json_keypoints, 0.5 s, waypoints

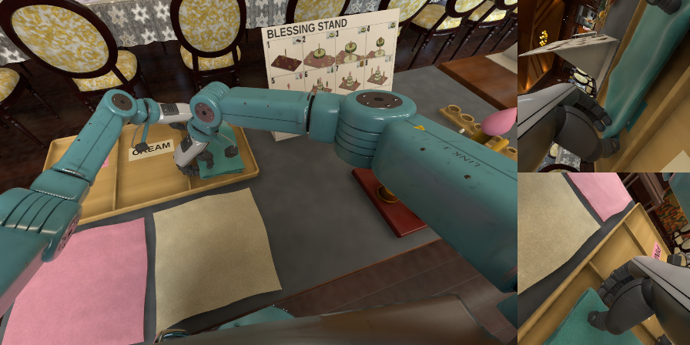R 526 95 25, 20 -17 -96, -14 97 -20, 22, tips 15 28 124, 21 65 125, 4 65 126. L 697 128 29, 47 -11 -88, -19 96 -22, 22, tips 15 -28 124, 21 -65 125, 4 -66 125. Base. Head -8 55. Camera 157 -10 507, 57 -8 -82, -14 -99 0
{"right": {"points": [501.8, 115.0, 140.9, 529.3, 74.2, 29.4, 523.3, 114.9, 21.0], "thumb": [14.6, 28.2, 124.0], "index": [20.8, 65.3, 124.9], "middle": [4.1, 65.1, 125.7]}, "left": {"points": [640.7, 141.1, 134.6, 692.9, 147.9, 24.8, 701.0, 107.6, 34.1], "thumb": [14.8, -28.5, 124.0], "index": [20.8, -65.4, 125.3], "middle": [4.1, -65.9, 125.4]}, "base": [0.0, 0.0, 0.000], "head": [-0.139, 0.961]}

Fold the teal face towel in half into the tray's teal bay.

{"right": {"points": [502.3, 113.6, 140.0, 528.9, 77.4, 27.6, 524.5, 107.0, 21.3], "thumb": [15.6, 32.2, 124.0], "index": [21.4, 56.5, 125.6], "middle": [4.2, 58.1, 125.5]}, "left": {"points": [642.0, 136.9, 134.7, 694.6, 139.3, 25.7, 700.7, 109.0, 32.6], "thumb": [14.8, -32.4, 124.0], "index": [21.1, -59.3, 125.4], "middle": [4.1, -58.2, 125.5]}, "base": [-0.1, -0.4, 0.000]}
